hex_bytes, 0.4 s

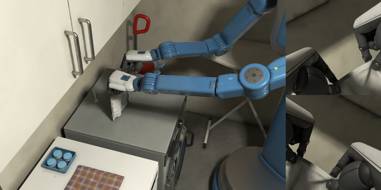R -101 986 1347, -48 88 -5, -87 -46 19, 0, tips 21 53 178, 24 73 178, 9 65 88, -14 62 79, -31 60 72. L -146 985 1223, -37 87 33, 81 48 -35, 0, tips 21 -53 178, 23 -74 179, 9 -64 89, -14 -61 79, -31 -60 71. Camera 2044, 0 64 77, 100 0 0

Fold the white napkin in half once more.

8008028068008007FFFFB8008008008008008008008008008008008008008008007FE7FE8048008007FFFEF800800800800800800800800800800800800800800800
